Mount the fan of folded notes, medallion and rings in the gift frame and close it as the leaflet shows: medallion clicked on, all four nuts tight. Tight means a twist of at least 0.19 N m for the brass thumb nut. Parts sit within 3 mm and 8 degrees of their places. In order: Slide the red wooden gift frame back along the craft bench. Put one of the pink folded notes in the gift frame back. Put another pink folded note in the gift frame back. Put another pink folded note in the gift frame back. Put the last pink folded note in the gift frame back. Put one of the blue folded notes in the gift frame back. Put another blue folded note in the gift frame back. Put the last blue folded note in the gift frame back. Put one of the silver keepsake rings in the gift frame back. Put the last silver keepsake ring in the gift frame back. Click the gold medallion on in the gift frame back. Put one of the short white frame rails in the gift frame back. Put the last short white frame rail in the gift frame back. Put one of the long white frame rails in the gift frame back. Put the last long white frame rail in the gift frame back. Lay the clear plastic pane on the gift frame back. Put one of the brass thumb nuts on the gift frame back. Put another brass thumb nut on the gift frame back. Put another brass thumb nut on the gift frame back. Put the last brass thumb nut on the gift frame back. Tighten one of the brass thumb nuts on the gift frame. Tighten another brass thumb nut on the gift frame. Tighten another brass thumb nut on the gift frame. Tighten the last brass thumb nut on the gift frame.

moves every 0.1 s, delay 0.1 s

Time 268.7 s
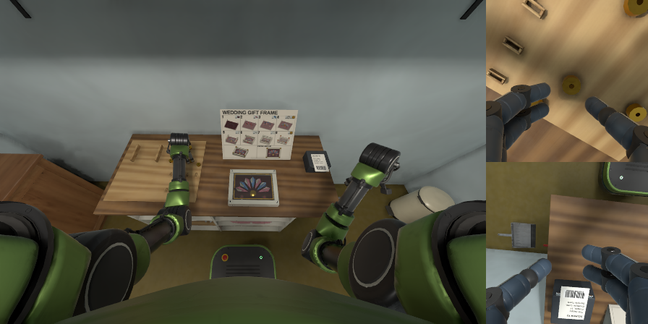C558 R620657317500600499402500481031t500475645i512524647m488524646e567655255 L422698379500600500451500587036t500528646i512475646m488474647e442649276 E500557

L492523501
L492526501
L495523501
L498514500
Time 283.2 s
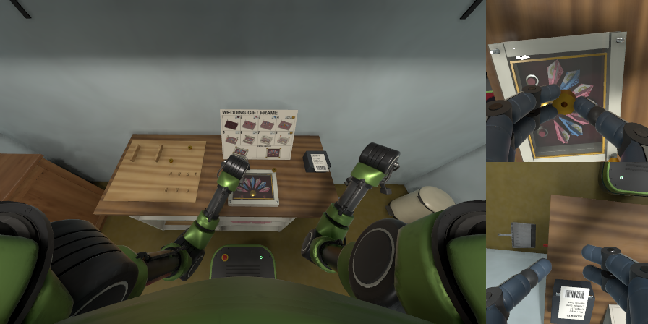C558 R620657317500600499402500481031t500475645i512524647m488524646e567655255 L505683335500600501525499597013t500515644i512485645m488484646e454656249 E500557

L573501459499519499500
L572501459499517499500
L569501461500514499500
L563502464500511499500
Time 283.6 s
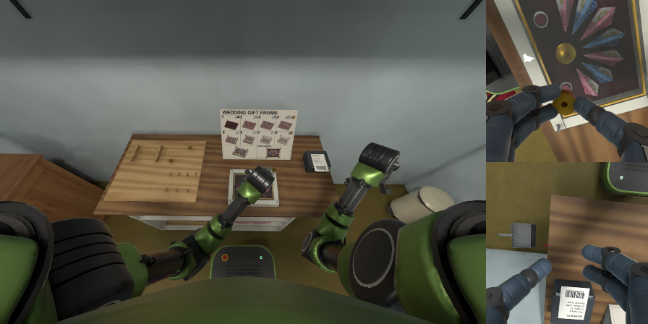C558 R619657317500600499402500481031t500475645i512524647m488524646e567655255 L530683322500600500545500589013t500515644i512485645m488484646e460656250 E500557

L549505472
L533509481
L516508490
L506505495t500493498i500506498m500508497
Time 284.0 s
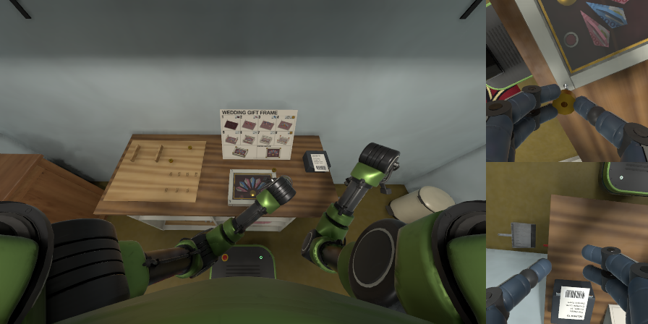C558 R619657317500600499402500481031t500475645i512524647m488524646e567655255 L544685314500600500550500587013t500515644i512485645m488484646e466654251 E500557

hold
Lt500492497
L499500499
L499501499
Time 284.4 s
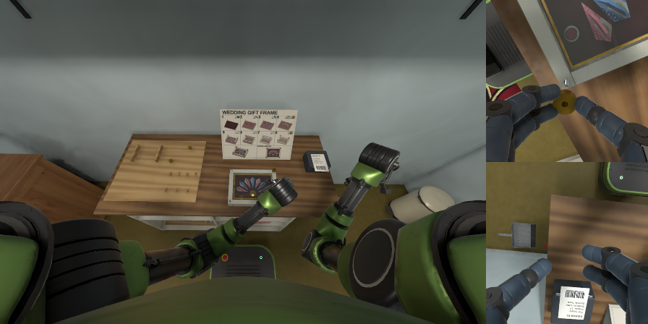C558 R619657317500600499402500481031t500475645i512524647m488524646e567655255 L545686314501600500550499587014t500516645i512485646m488484646e466655251 E500557

L499506500
L499512500
L499516500
L499517499
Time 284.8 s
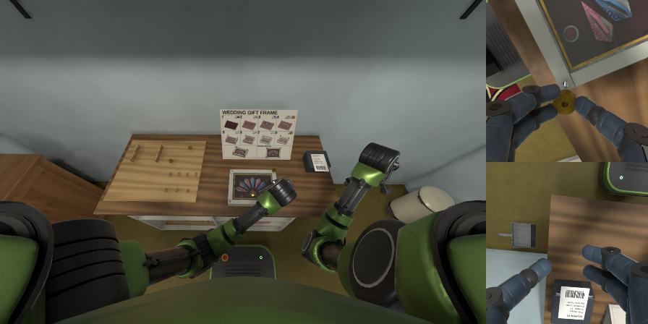C558 R619657317500600499402500481031t500475645i512524647m488524646e567655255 L545689314501600500550500587014t500516645i512485646m488484646e465655251 E500557

L499517499
L499517499
L499516499
L499513499
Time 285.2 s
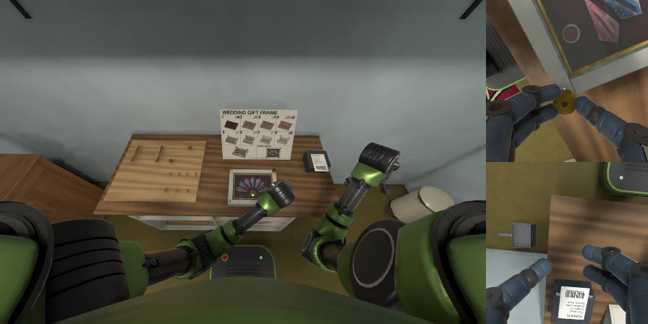C558 R619657317500600499402500481031t500475645i512524647m488524646e567655255 L545695314501600500550500587014t500516645i512485646m488484646e464655250 E500557

L499509499
hold
hold
hold
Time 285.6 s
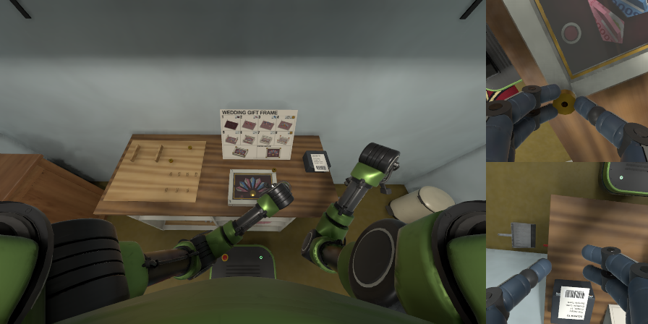C558 R619657317500600499402500481031t500475645i512524647m488524646e567655255 L545697315501600500550499587014t500516644i512485646m488484646e464655250 E500557

Lt500494498i500505498m500506498
Lt500498499i500502499m500502499
Lt500501500i500499500m500499500
Lt500502500i500498500m500498500
Lt500503500i500497500m500497500
Lt500504500i500496500m500496500
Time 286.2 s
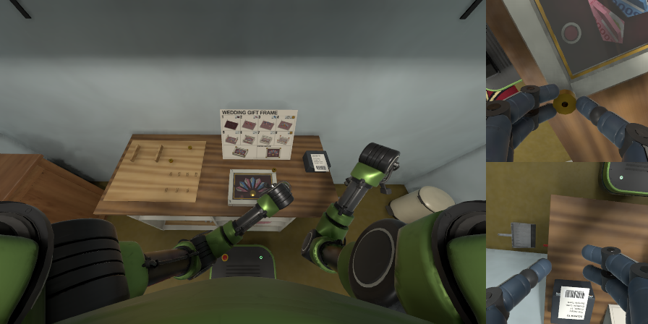C558 R619657317500600499402500481031t500475645i512524647m488524646e567655255 L545697315501600500550499587019t500519645i512483646m488482646e464655250 E500557

Lt500507500i500492501m500492500
Lt500507500
hold
Li500497500
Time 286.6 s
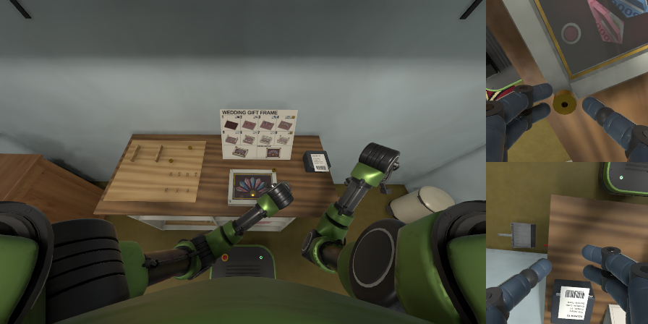C558 R619657317500600499402500481031t500475645i512524647m488524646e567655255 L545697315501600500550499587034t500526645i512476646m488474646e464655250 E500557

hold
Li500499500
L499497499
L499489499
L496481501
L485480509500499500500
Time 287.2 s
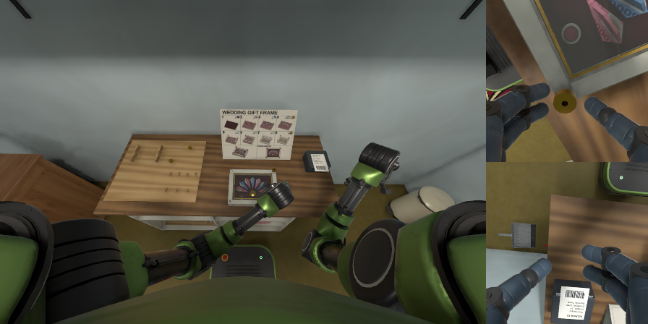C558 R619657317500600499402500481031t500475645i512524647m488524646e567655255 L545695315501600500550499587036t500527645i512474646m488474646e464655250 E500557

L471486519500497501500
L453493532500493501500
L440497541500490500500
L432499546500487500500
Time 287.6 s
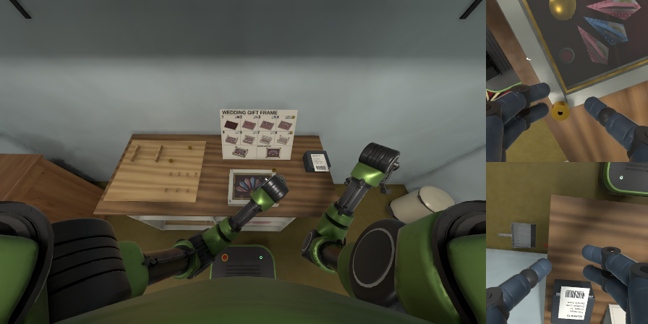C558 R619657317500600499402500481031t500475645i512524647m488524646e567655255 L534690322500600500546500589036t500527645i512474646m488474646e460656251 E500557

L429500548500485500500
L428501548500484501500
L428500549501482501500
L428500549501481501500
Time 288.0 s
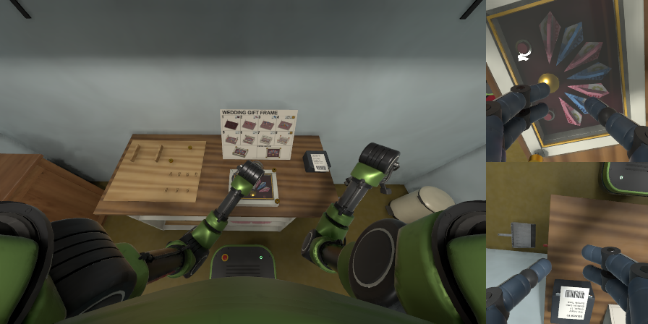C558 R619657317500600499402500481031t500475645i512524647m488524646e567655255 L510690339501600499529500596036t500527645i512474646m488474646e456656253 E500557

L428500549501480501500
L428500549501480501500
L428501549501480501500
L428500549501479501500
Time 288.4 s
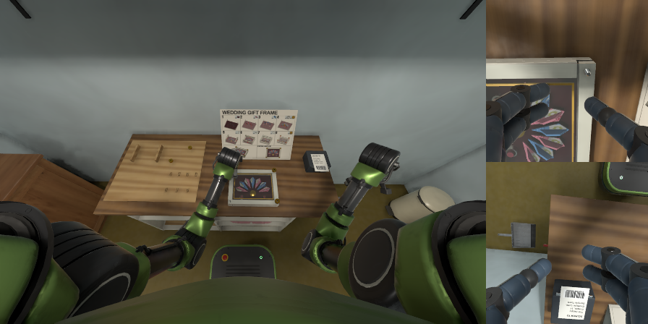C558 R620657317500600499402500481031t500475645i512524647m488524646e567655255 L485690357501600500506500600036t500527645i512474646m488474646e454655260 E500557

L428500549501479501500
L428500549500480501500
L428500549500480501500
L429499550501481501500
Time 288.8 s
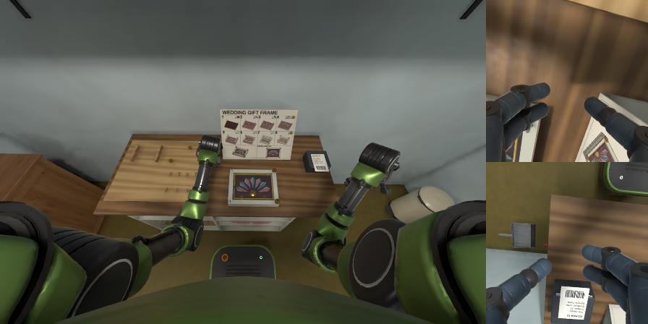C558 R620657317500600499402500481031t500475645i512524647m488524646e567655255 L460690374500600499481501598036t500527645i512474646m488474646e450651273 E500557

L429499550501482501500
L428499549501484501500
L429500548501486500500
L433505545501488500500
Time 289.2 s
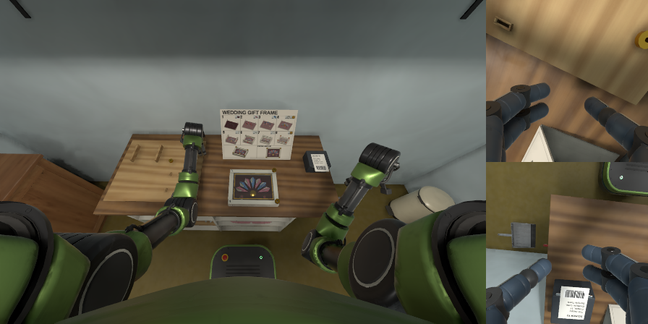C558 R620657317500600499402500481031t500475645i512524647m488524646e567655255 L435690391500600499461501592036t500527645i512474646m488474646e444642290 E500557

L442511540501490501500
L459519527
L477523514501497501500
L491518504
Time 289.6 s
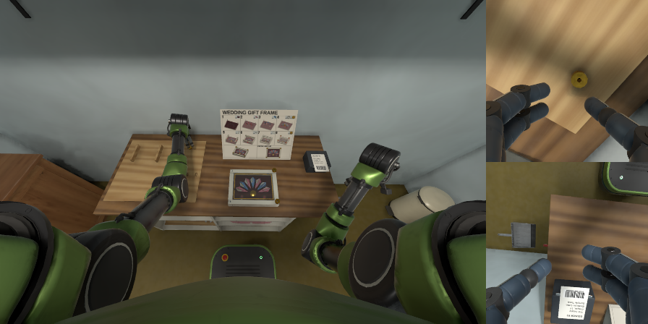C558 R620657317500600499402500481031t500475645i512524647m488524646e567655255 L417695404500600499451501587036t500527645i512474646m488474646e437632302 E500557

L498509500
hold
hold
hold
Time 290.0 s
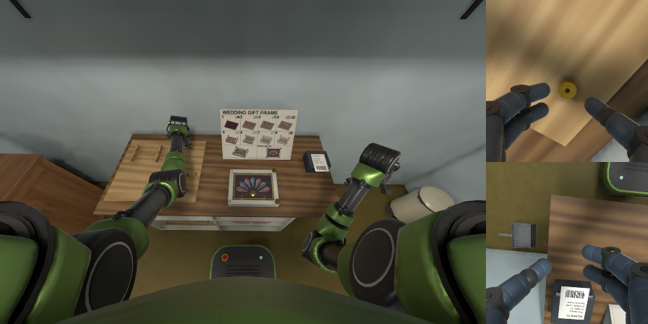C558 R620657317500600499402500481031t500475645i512524647m488524646e567655255 L415698405500600500451500587036t500527645i512474646m488474646e437631303 E500557

L499512498
L499523499501500499500
L499526498
L499521498
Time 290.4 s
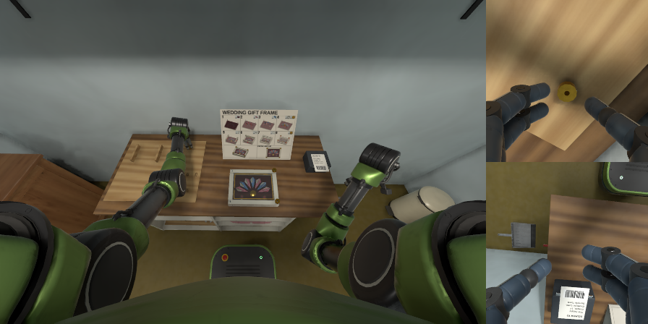C558 R620657317500600499402500481031t500475645i512524647m488524646e567655255 L415703405500600500451500587036t500527645i512474646m488474646e436629304 E500557

L499512496
L500505496
hold
hold
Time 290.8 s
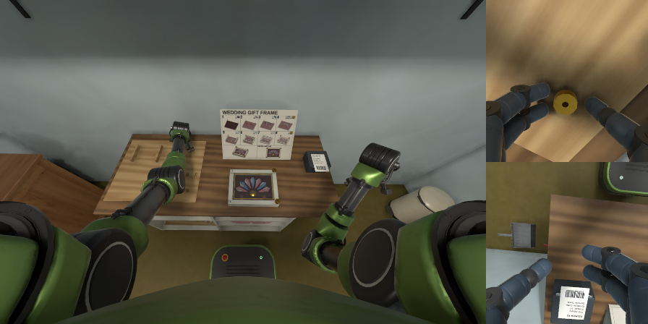C558 R620657317500600499402500481031t500475645i512524647m488524646e567655255 L415708405500600500451500587036t500527645i512474646m488474646e436628305 E500557

hold
Lt500497500i500504500m500504500
Lt500489500i500512500m500512500
hold
Lt500498500i500501500m500501500
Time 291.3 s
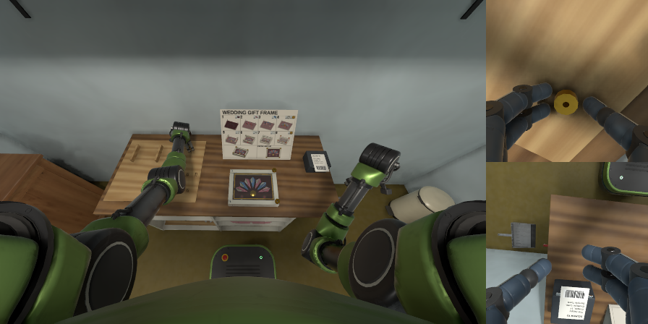C558 R620657317500600499402500481031t500475645i512524647m488524646e567655255 L416708406500600500451500587023t500521645i512481647m488480647e436628305 E500557

Lt500498499i500502499m500502499
Lt500492496i500506497m500506497
Lt500484494i500513496m500513496
hold
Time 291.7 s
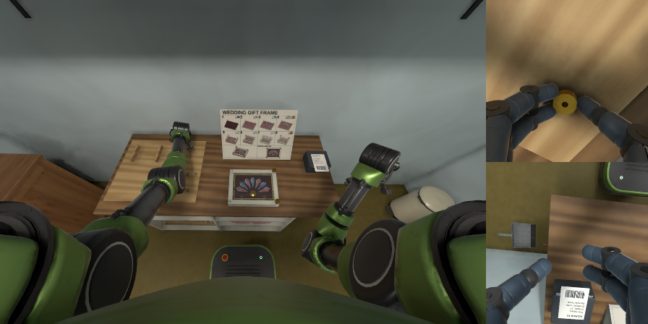C558 R620657317500600499402500481031t500475645i512524647m488524646e567655255 L416708406500600500451500587017t500517644i512484646m488483646e436628305 E500557

hold
Lt500488496i500511496m500512496
L499497496t500493498i500508497m500509497
L499486497
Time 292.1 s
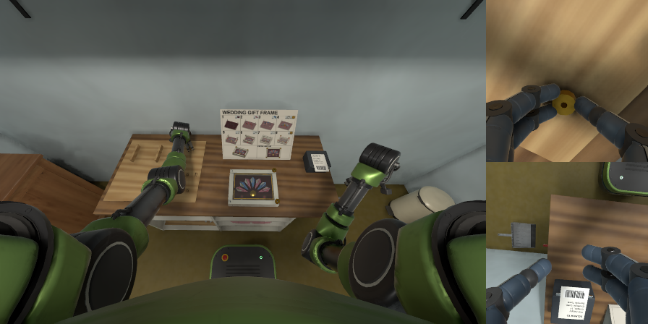C558 R620657317500600499402500481031t500475645i512524647m488524646e567655255 L416708406500600500451500587015t500516644i512484646m488483646e436628305 E500557

L499473497500499500500m500508497
L500457498501498500500
L504449495500497500500
L515450488500497500500t500491496
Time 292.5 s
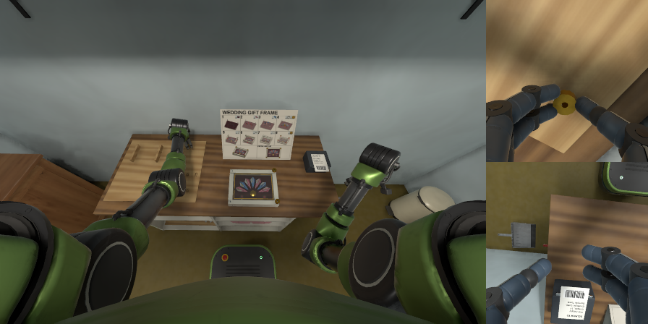C558 R620657317500600499402500481031t500475645i512524647m488524646e567655255 L416698405500600501450499586016t500517644i512485646m488484646e437632302 E500557

L528460479500496500500t500489496i500509497m500510497
L545473468500495500500t500488495i500510496m500511496
L557485460499493500500t500487495i500511496
L566494454499492500500
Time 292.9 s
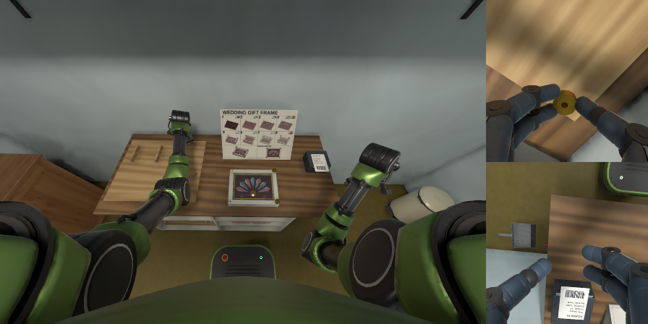C558 R620657317500600499402500481031t500475645i512524647m488524646e567655255 L427684398500600502445499584015t500517644i512485646m488484646e444640293 E500557

L569498452499492500500
L570501451499492500500
L570501451499492499500
L570502451499492499500
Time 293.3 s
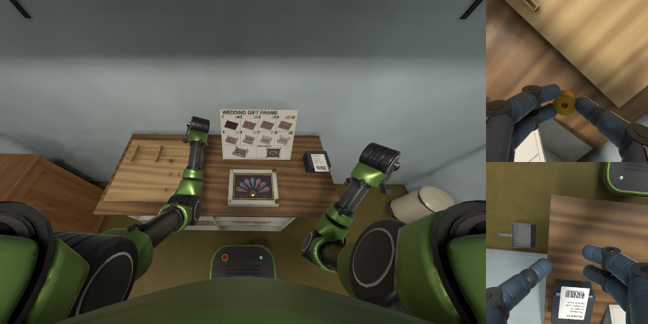C558 R620657317500600499402500481031t500475645i512524647m488524646e567655255 L450683382500600501438499578015t500516644i512485646m488484646e453647280 E500557

L569501452499493499500
L566502454499494500500
L561502457499495500500
L547506467
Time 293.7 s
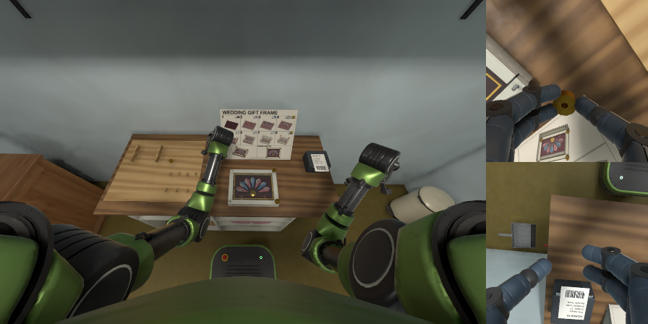C558 R620657317500600499402500481031t500475645i512524647m488524646e567655255 L474683367500600501431499573015t500516644i512485646m488484646e459650272 E500557

L531510477
L515510487
L506506494t500492498i500506498m500508497
hold
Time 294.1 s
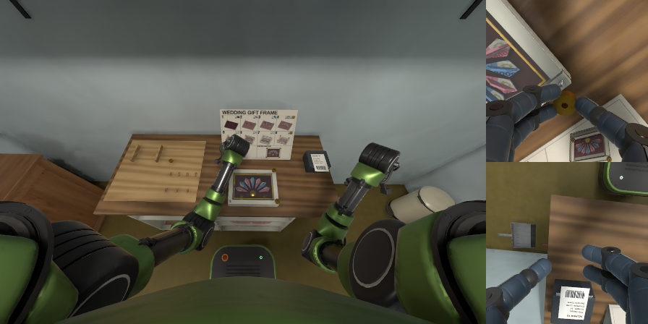C558 R619657317500600499402500481031t500475645i512524647m488524646e567655255 L485686359500600501430499571015t500516644i512485646m488484646e461651269 E500557

hold
hold
L499506499
L499512499
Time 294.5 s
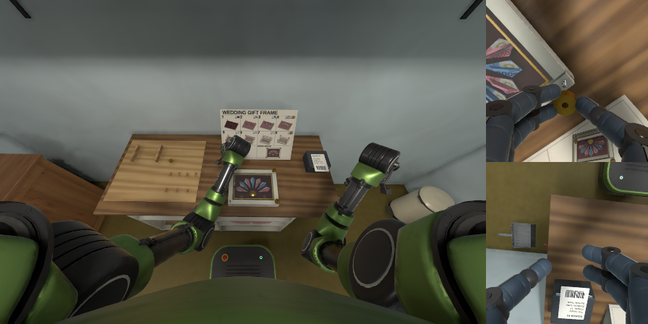C558 R619657317500600499402500481031t500475645i512524647m488524646e567655255 L485686359500600500430500571016t500517645i512485646m488484646e461651269 E500557

L499516498
L499517498
L499517498501500499500
L499517498
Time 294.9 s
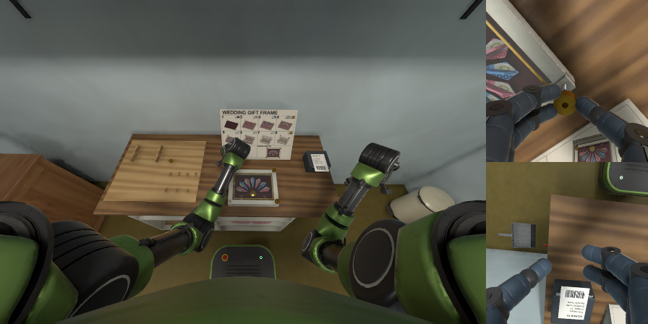C558 R619657317500600499402500481031t500475645i512524647m488524646e567655255 L485691359500600500430500571016t500517645i512485646m488484646e460652267 E500557

L498516498
L499513499
L499508499
hold
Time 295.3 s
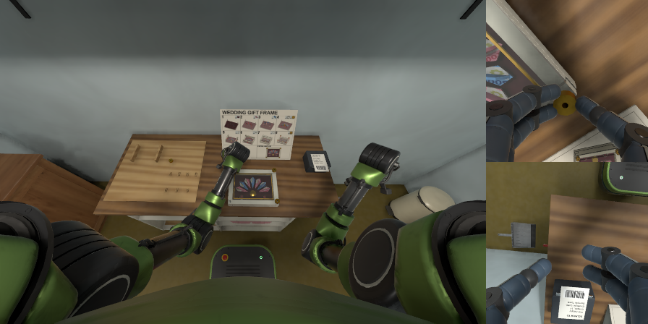C558 R619657317500600499402500481031t500475645i512524647m488524646e567655255 L485696359501600501430500571016t500517645i512485646m488484646e460652267 E500557

hold
hold
Lt500493498i500504499m500506498
Lt500498499i500501499m500502499
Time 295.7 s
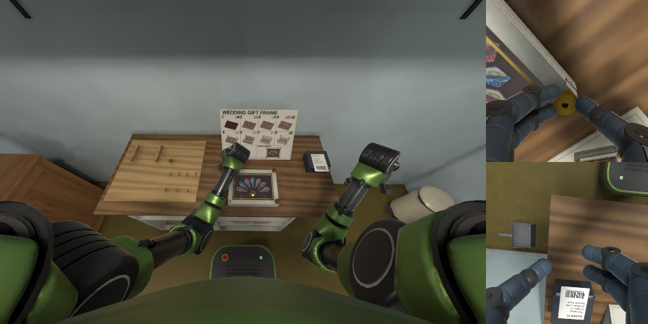C558 R619657317500600499402500481031t500475645i512524647m488524646e567655255 L485697359501600501430500571016t500517645i512485646m488483646e460652266 E500557

Lt500501500i500499500m500499500
Lt500502500i500498500m500498500
Lt500503500i500497500m500497500
Lt500504500i500496500m500496500
Lt500507500i500492500m500494500
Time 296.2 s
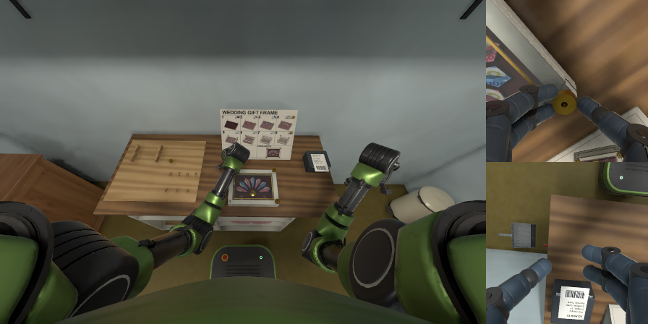C558 R619657317500600499402500481031t500475645i512524647m488524646e567655255 L485697359501600501430500571023t500521645i512481646m488480646e460652266 E500557

hold
hold
Lt500502500m500498500
hold
L499500499
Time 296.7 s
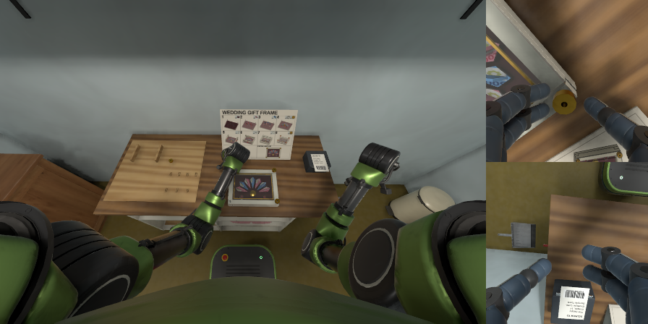C558 R619657317500600499402500481031t500475645i512524647m488524646e567655255 L485697359501600501430500571035t500527645i512474646m488474646e460652266 E500557

L499498499
L498489499
L495481500
L482480503
L465486506
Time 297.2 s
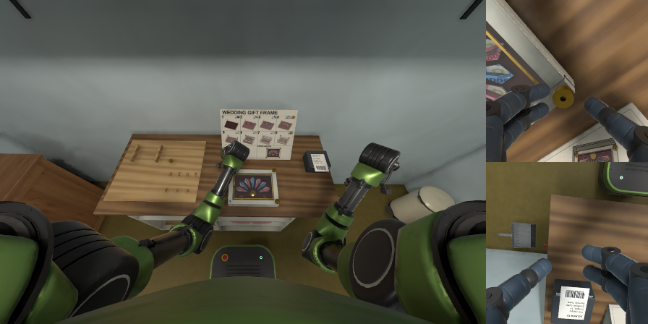C558 R619657317500600499402500481031t500475645i512524647m488524646e567655255 L483692360501600501430500571035t500527645i512474646m488474646e460652267 E500557

L444493511
L429497515
L420499517
L416501518500500501500
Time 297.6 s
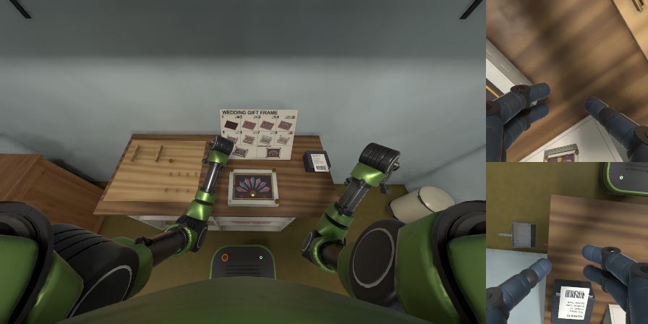C558 R619657317500600499402500481031t500475645i512524647m488524646e567655255 L462690365501600501430500571035t500527645i512474646m488474646e453652268 E500557

L415501518
L415501518
L416500518
L416500518
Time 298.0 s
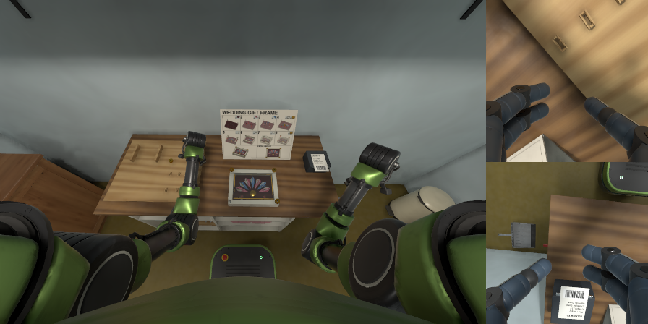C558 R620657317500600499402500481031t500475645i512524647m488524646e567655255 L432690371500600500430500571035t500527645i512474646m488474646e446651272 E500557

L415500518
L416501518
L422506516
L432512514
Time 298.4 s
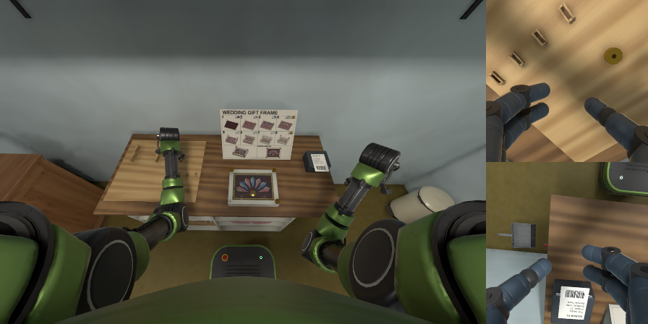C558 R620657317500600499402500481031t500475645i512524647m488524646e567655255 L404691378501600500430500571035t500527645i512474646m488474646e436647280 E500557

L452520509500500501500
L472524505
L489520501
hold
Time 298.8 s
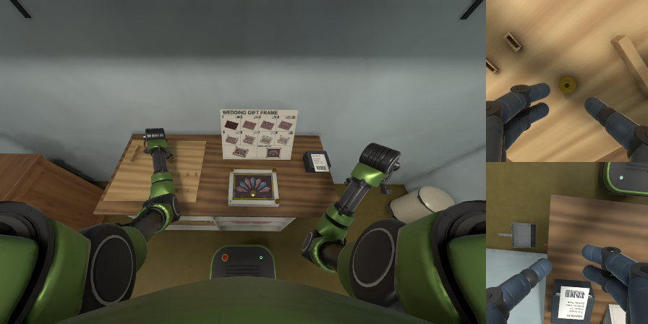C558 R620657317500600499402500481031t500475645i512524647m488524646e567655255 L391698381500600500430500571035t500527645i512474646m488474646e431644284 E500557

hold
hold
hold
L500512498
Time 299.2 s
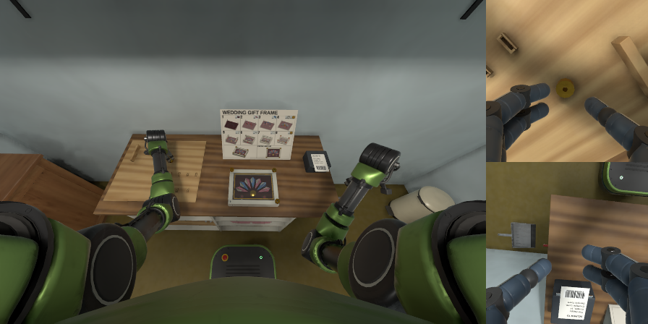C558 R620657317500600499402500481031t500475645i512524647m488524646e567655255 L391698381500600500430500571035t500527645i512474646m488474646e431644284 E500557

L499523498501500499500
L499528498
L499523498
L499514498
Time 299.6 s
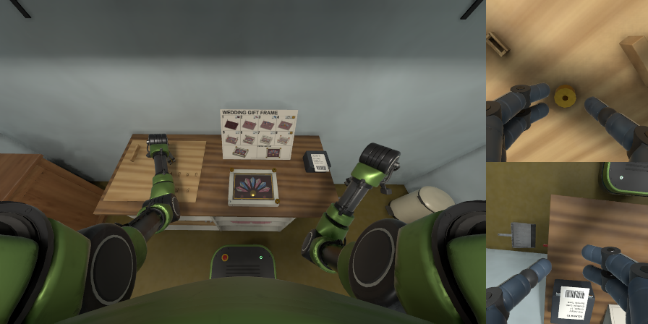C558 R620657317500600499402500481031t500475645i512524647m488524646e567655255 L391706381500600501430500571035t500527645i512474646m488474646e431644284 E500557

hold
hold
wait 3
Lt500493500i500508500m500508500
Lt500489500i500511500m500512500
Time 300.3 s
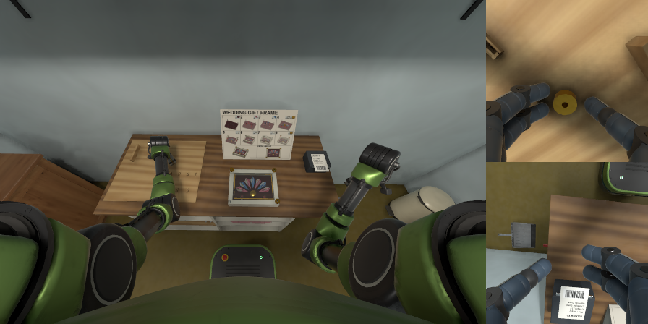C558 R620657317500600499402500481031t500475645i512524647m488524646e567655255 L391708380500600501430500571035t500527645i512475646m488474646e431644284 E500557

Lt500489500i500511500m500511500
Lt500498500i500502500m500502500
Lt500494498i500504499m500505498
Lt500488495i500508497m500510496
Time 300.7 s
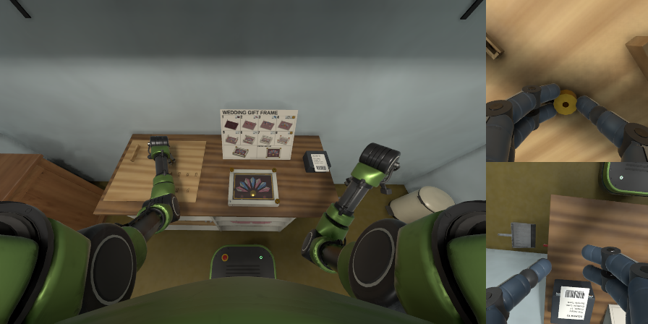C558 R620657317500600499402500481031t500475645i512524647m488524646e567655255 L391708380500600501430500571018t500518645i512484646m488482647e431644284 E500557

Lt500486494i500510496m500512495
Lt500486494i500511496m500514495
hold
Lt500492498i500507498m500510497
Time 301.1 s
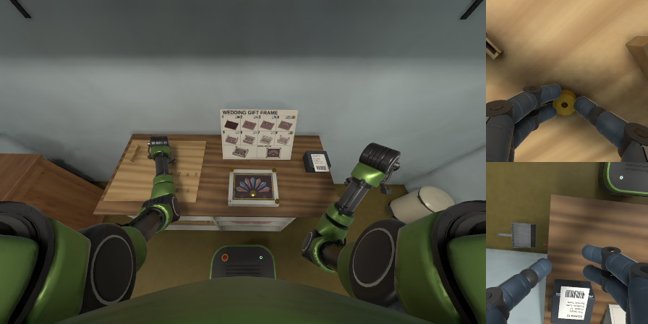C558 R620657317500600499402500481031t500475645i512524647m488524646e567655255 L391708380500600501430500571014t500516644i512486646m488483646e431644284 E500557

L500493499
L500481499
L500465498t500491497i500506498
L501452497
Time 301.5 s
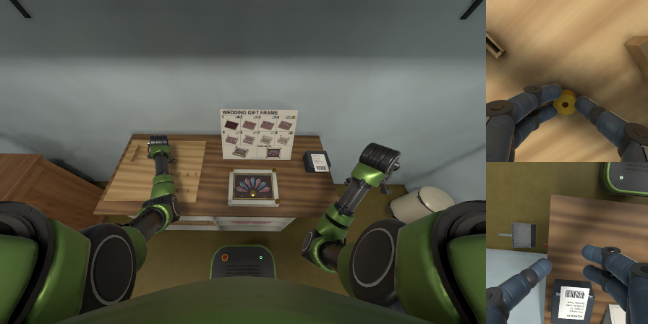C558 R620657317500600499402500481031t500475645i512524647m488524646e567655255 L391704380500600501430500571015t500517645i512486646m488484646e431644283 E500557

L509448492
L521454484t500489495i500507497m500510496
L537467472t500487495i500508497m500512496
L551480461t500486494i500510496m500513495
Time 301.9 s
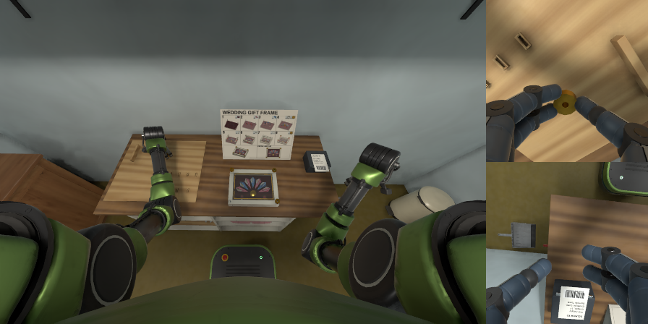C558 R620657317500600499402500481031t500475645i512524647m488524646e567655255 L396687377500600501430499571014t500516644i512486646m488484646e434647279 E500557

L562490454
L567497450
L568500449
L568501449
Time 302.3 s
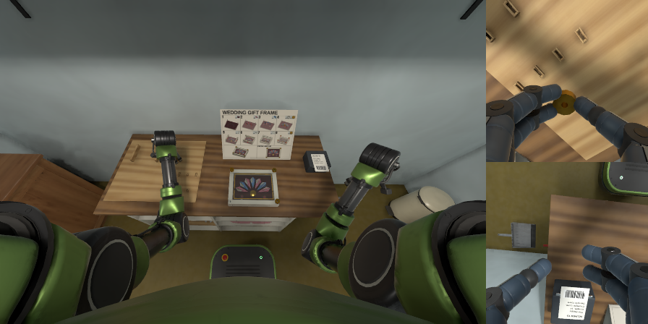C558 R620657317500600499402500481031t500475645i512524647m488524646e567655255 L417683362500600502430499571014t500516644i512486646m488484646e443654263 E500557

L568502449
L569502449
L569502449
L569502450
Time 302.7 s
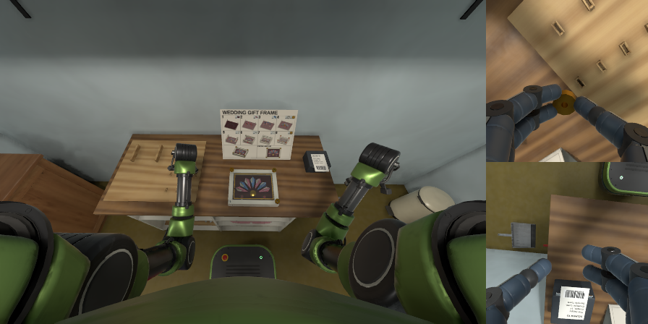C558 R620657317500600499402500481031t500475645i512524647m488524646e567655255 L441683345500600502430499571014t500515644i512486646m488484646e448657247 E500557

L569502449
L569502449
L567502450
L564502453
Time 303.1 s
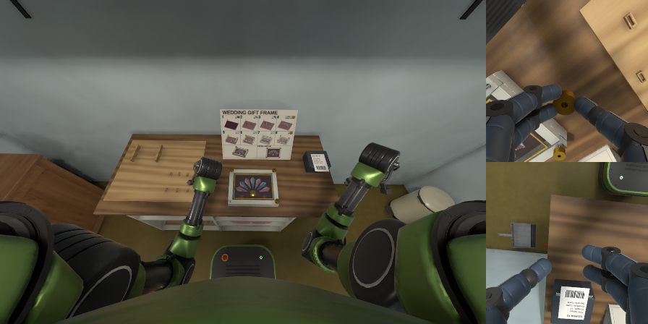C558 R620657317500600499402500481031t500475645i512524647m488524646e567655255 L465683328500600502430499571014t500515644i512486646m488484646e446657238 E500557

L554504460
L539509471
L523511482
L511508491
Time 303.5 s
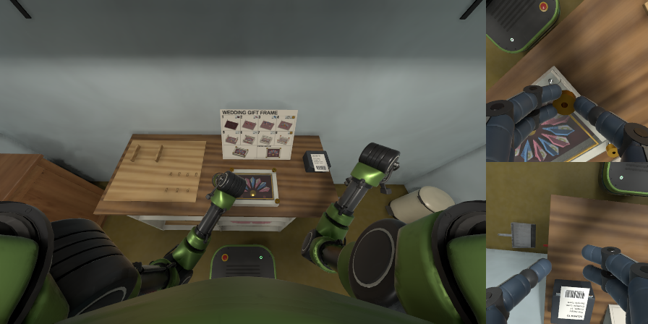C558 R620657317500600499402500481031t500475645i512524647m488524646e567655255 L482684317500600502430499571014t500515644i512486646m488484646e445657236 E500557

hold
hold
L499501498
hold
